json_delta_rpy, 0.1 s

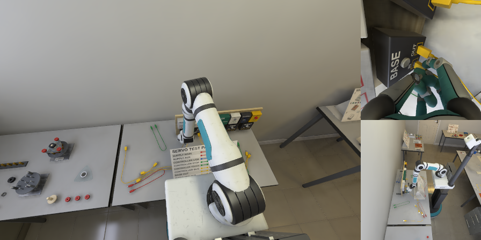R 568 69 869, 51 0 -86, -67 62 -40, 22, tips 0 32 88, 15 -2 145, -2 -9 125, -7 14 145, 17 5 103. Base. Camera 13 177 1848, 59 -9 -80, -14 -99 0

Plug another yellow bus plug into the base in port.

{"arm": {"position": {"x": 0.6, "y": -0.4, "z": 0.1}, "grip": 0.12}}
